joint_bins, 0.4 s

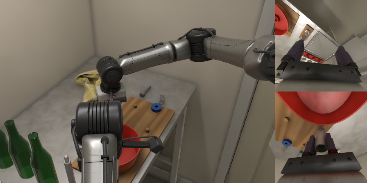R joints 33 67 -43 95 70 -84 94, 462 -488 102, 0 0 -100, 96 28 0, 30. L joints 73 5 -71 98 75 -109 88, 444 -73 269, 0 0 -100, 0 100 0, 94. Torso joints 586. Camera 390 266 769, -2 -79 -61, -100 3 0

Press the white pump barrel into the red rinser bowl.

129 129 129 129 129 126 128 0 128 128 128 128 128 128 128 255 128
